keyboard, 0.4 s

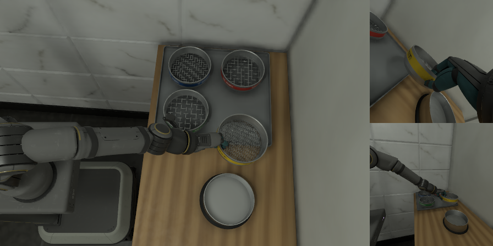R 94 819 237, 35 94 3, 93 -35 6, 0, tips 12 33 103, 18 43 105, 4 46 105. Camera 943, 0 94 35, 100 0 0

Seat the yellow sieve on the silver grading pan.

> a21 r6 s77 e15 l1 thumb 1 -1 0
